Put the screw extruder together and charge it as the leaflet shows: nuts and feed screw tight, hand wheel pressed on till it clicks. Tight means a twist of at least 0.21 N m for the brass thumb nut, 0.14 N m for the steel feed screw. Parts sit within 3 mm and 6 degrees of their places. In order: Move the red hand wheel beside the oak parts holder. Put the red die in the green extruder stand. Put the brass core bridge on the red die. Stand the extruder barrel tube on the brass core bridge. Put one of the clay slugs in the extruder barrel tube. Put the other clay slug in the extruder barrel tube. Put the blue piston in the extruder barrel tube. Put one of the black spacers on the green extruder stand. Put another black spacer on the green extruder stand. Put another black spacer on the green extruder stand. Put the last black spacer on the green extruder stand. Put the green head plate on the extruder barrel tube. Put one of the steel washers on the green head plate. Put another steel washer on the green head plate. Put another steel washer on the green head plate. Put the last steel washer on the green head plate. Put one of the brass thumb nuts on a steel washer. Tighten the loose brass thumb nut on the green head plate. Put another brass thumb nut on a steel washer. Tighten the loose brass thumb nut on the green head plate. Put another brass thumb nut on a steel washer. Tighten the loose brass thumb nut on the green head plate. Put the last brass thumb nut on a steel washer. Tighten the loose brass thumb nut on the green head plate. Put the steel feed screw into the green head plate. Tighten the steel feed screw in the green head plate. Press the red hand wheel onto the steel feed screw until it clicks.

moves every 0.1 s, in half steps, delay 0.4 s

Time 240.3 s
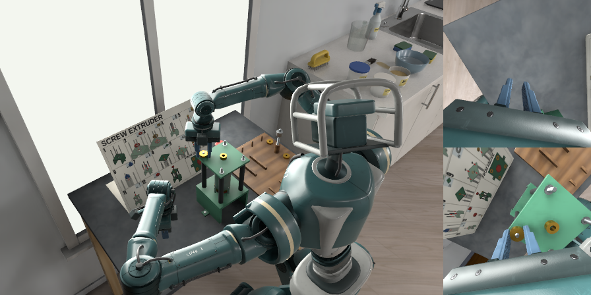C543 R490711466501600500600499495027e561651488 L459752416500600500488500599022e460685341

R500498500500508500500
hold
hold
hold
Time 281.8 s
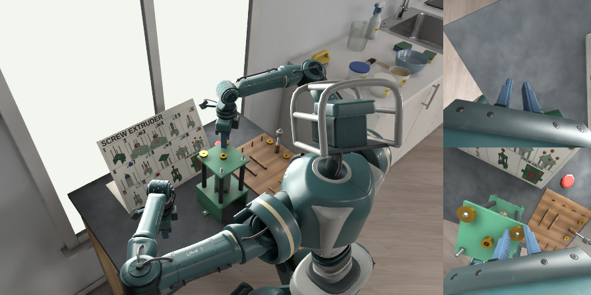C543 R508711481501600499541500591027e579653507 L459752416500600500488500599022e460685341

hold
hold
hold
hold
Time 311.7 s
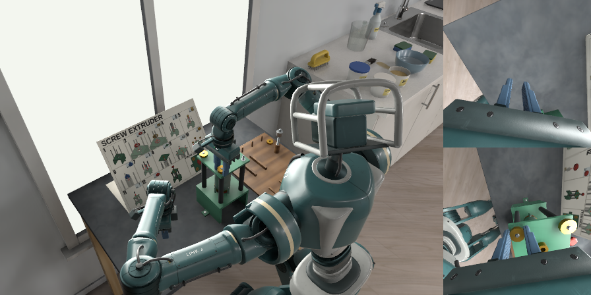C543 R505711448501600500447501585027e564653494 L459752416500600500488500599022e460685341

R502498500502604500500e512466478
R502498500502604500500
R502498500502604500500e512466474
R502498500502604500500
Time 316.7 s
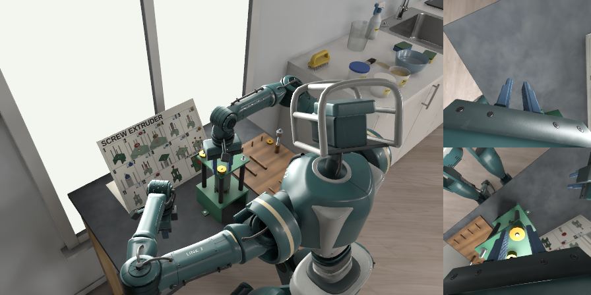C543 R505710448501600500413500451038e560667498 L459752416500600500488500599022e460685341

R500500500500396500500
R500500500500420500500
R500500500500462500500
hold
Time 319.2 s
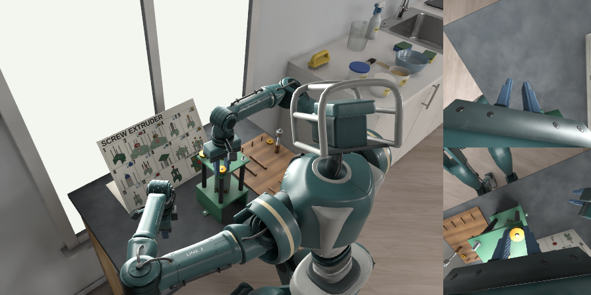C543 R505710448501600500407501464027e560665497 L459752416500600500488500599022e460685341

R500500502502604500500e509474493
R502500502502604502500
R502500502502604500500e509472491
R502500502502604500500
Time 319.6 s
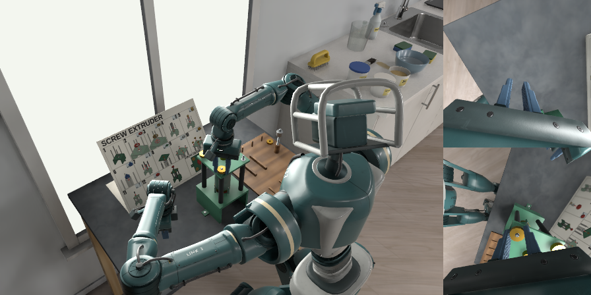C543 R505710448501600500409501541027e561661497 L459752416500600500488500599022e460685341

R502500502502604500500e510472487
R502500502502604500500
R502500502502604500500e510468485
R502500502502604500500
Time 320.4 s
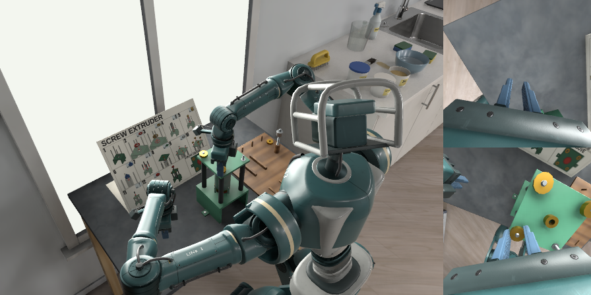C543 R505711448501600500541500591027e565649492 L459752416500600500488500599022e460684341

R502500500500604500500e511468471
R502500500502604500500
R500500500502604500500
R500500502502604500500e510470465
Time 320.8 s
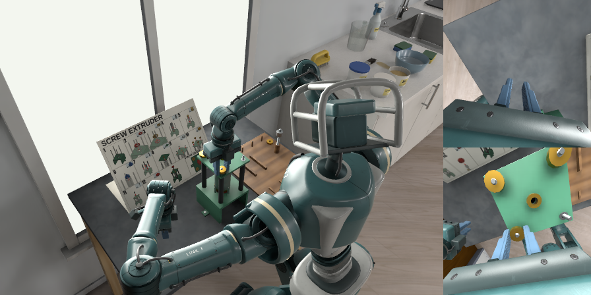C543 R505711448501600499593499536027e567643487 L459752416500600500488500599022e460685341

R500500502502580500500
R500500502502538500500
hold
hold
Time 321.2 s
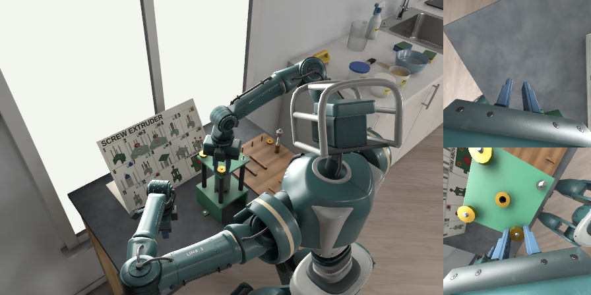C543 R505711448501600500591499459027e569636481 L459752416500600500488500599022e460685341

R500500502500500500514
R500500502500500500511
hold
hold
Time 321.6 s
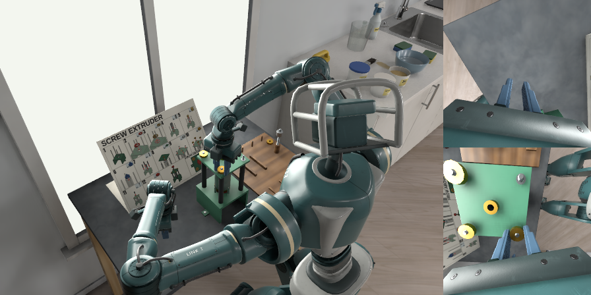C543 R505711448501600500583499444027e570635479 L459752416500600500488500599022e460685341

R500500498502492500500
R500500498500456500500
R500500500500418500500e494520527
R500500502500400500500
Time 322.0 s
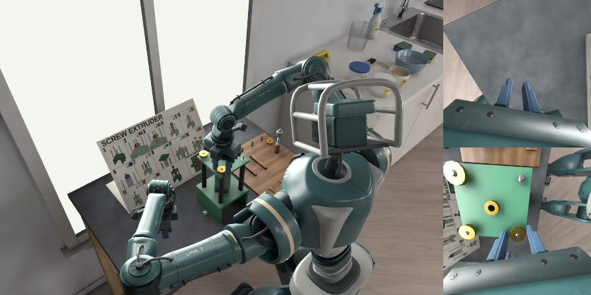C543 R505711448501600500583499444038e570635479 L459752416500600500488500599022e460685341

R500500500500398500500e491528529
R500500498500396500500
R500500498500396498500e490530525
R500500500500396498500
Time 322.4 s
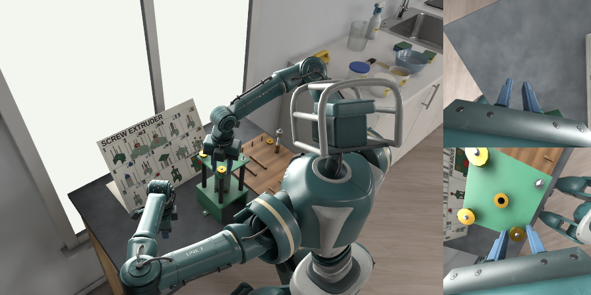C543 R505711448501600500600499492038e569639484 L459752416500600500488500599022e460684341

R500500500500396498500e491528521
R500500500500396500500
R500500500500396500500e491528517
R500502500500396498500
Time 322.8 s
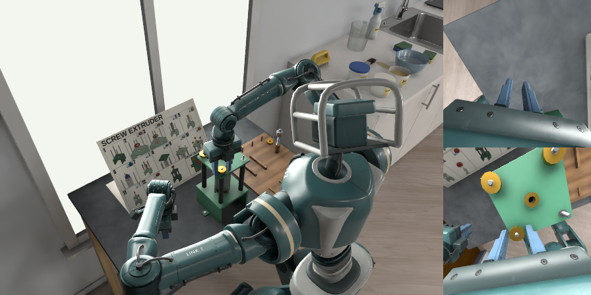C543 R505711448501600500576499565038e566645490 L459752416500600500488500599022e460685341

R500500500500398498500e490526511
R500500500500398500500
R500500500500396500500
R500500500500396498500e491524507
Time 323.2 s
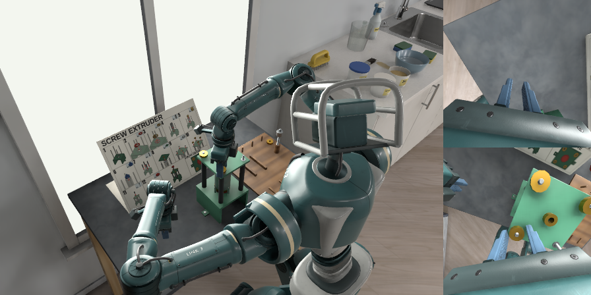C543 R505711448501600500507500600038e564652493 L459752416500600500488500599022e460685341

R500500500500396498500
R500500500500396500500
R500500500500396500500e493520505
R500500500500396500500
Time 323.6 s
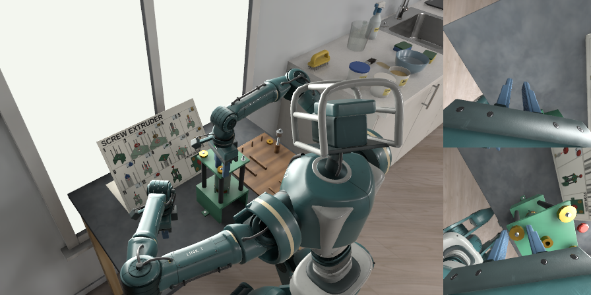C543 R505710448501600500435501576038e563658496 L459752416500600500488500599022e460685341

R500500498500396500500
R500502500500396500500e493518503
R500502500500396500500
R500500498500396498500
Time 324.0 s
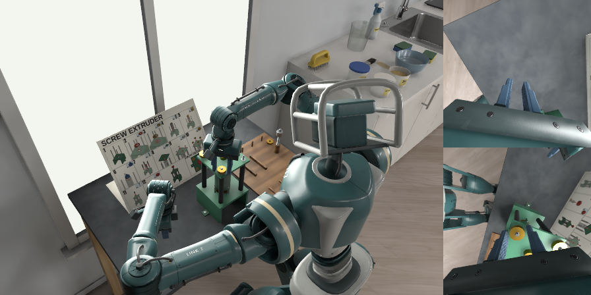C543 R505710448501600500400501508038e561663497 L459752416500600500488500599022e460685341

R500500500500404498500
R500500500500440500500
R500500500500478502500
R500500500
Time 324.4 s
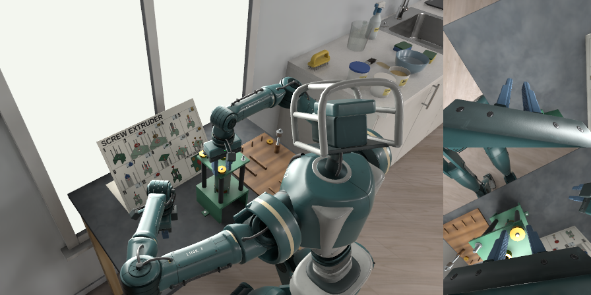C543 R505711448501600500424501435038e559667498 L459752416500600500488500599022e460685341

R500500500500500500462
hold
R500500500
hold
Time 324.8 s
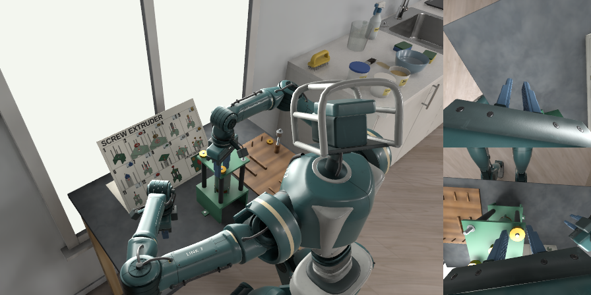C543 R505710448500600500445500417038e559669498 L459752416500600500488500599022e460685341

R500500500500508500500e502490498
R500500500500546500500e504486499
R500500502500584500500
R500500502500602500500e507480497
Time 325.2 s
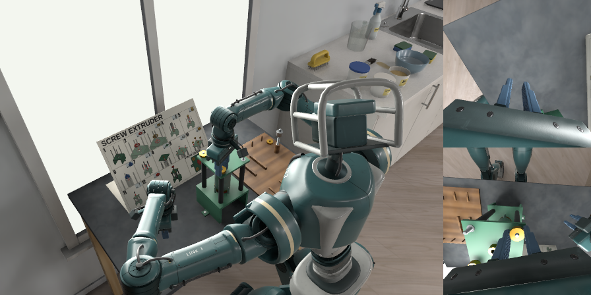C543 R505711448501600500445500417027e559669498 L459752416500600500488500599022e460685341

R500500502500606500500
R500500502500608500500
R500500502500608500500e507476495
R500500502500606500500
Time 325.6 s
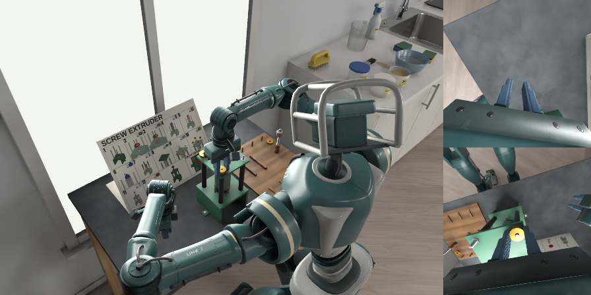C543 R505711448501600500415500447027e560667498 L459752416500600500488500599022e460685341

R500500502502606500500
R500500502502606500500e507474493
R500500502502606500500
R502500502502606500500e510470489
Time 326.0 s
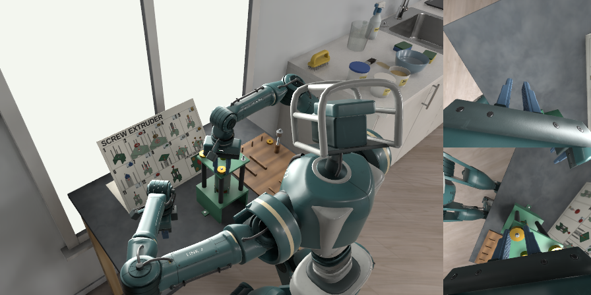C543 R505711448501600500403501525027e561662497 L459752416500600500488500599022e460685341

R502500502502606500500
R502500502502608500500
R502500502502600500500e510470487
R502500502502562500500
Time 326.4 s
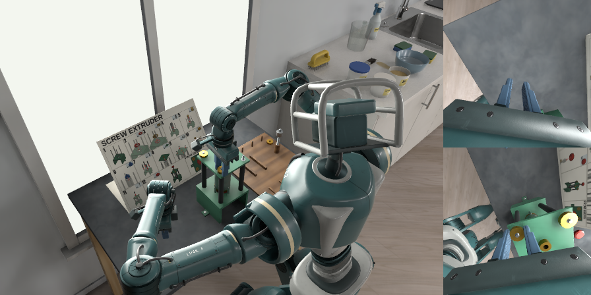C543 R505711448501600500459501591027e563656495 L459752416500600500488500599022e460685341

hold
hold
hold
R502500500502538500500
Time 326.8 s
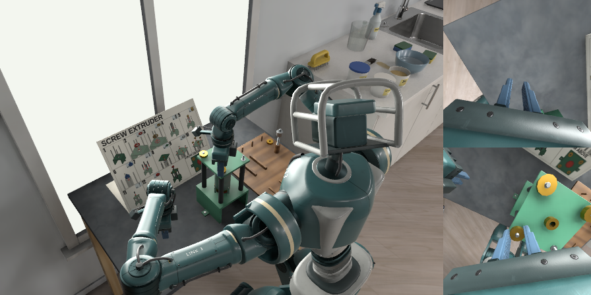C543 R505711448501600500525500597027e565651493 L459752416500600500488500599022e460684341

R502500500502570500500
R502500500500552500500e506482489
hold
hold
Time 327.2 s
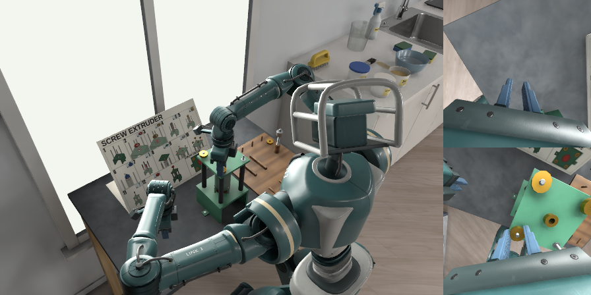C543 R505711448501600500537500593027e565650492 L459752416500600500488500599022e460684341

hold
R502500500500542500500
R502500500500578500500
R502500500502558500500
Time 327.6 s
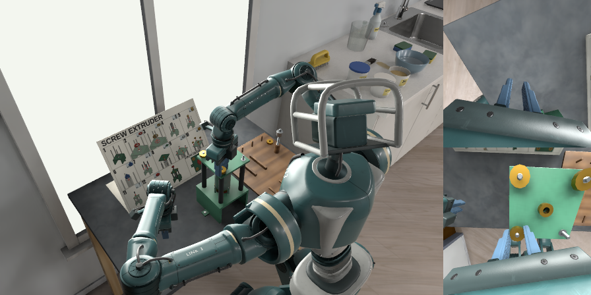C543 R505711448501600500557500582027e566648491 L459752416500600500488500599022e460685341

R502500500502522500500
hold
hold
R502500500500540500500e506484487
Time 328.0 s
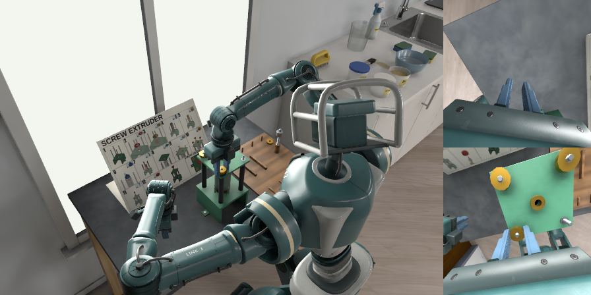C543 R505711448501600500583499556027e566645489 L459752416500600500488500599022e460685341

R502500500500574500500
R502500500500556500500
hold
hold
